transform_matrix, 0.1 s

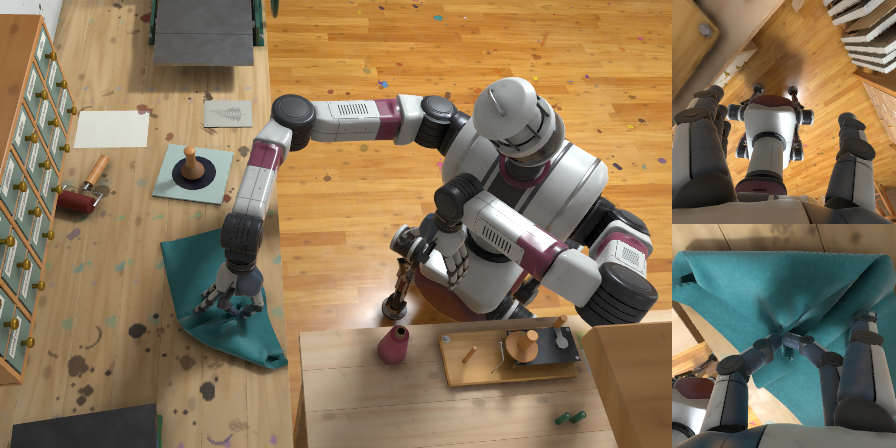R 800 -304 21, 22 12 -97, 42 -91 -2, 0, tips 0 -11 144, 23 85 142, 0 6 145, -23 85 143. L 458 -50 106, 0 0 -100, 0 -100 0, 126, tips 0 76 145, 23 -74 147, 0 -74 147, -23 -74 147. Camera 1161 106 1189, -48 -28 -83, -62 78 10
right matrix: 0.879 0.422 0.221 0.800 0.404 -0.907 0.120 -0.304 0.251 -0.016 -0.968 0.021; gripper: 0.000; thumb: 0.000 -0.011 0.144; index: 0.023 0.085 0.142; middle: 0.000 0.006 0.145; ring: -0.023 0.085 0.143
left matrix: 1.000 0.003 0.000 0.458 0.003 -1.000 -0.001 -0.050 0.000 0.001 -1.000 0.106; gripper: 0.126; thumb: 0.000 0.076 0.145; index: 0.023 -0.074 0.147; middle: 0.000 -0.074 0.147; ring: -0.023 -0.074 0.147

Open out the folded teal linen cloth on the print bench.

right matrix: 0.879 0.422 0.221 0.805 0.404 -0.907 0.121 -0.303 0.251 -0.017 -0.968 0.032; thumb: 0.000 0.008 0.134; index: 0.023 0.089 0.140; middle: 0.000 -0.019 0.129; ring: -0.023 0.089 0.139
left matrix: 1.000 0.003 -0.001 0.458 0.003 -1.000 -0.001 -0.050 -0.001 0.001 -1.000 0.105
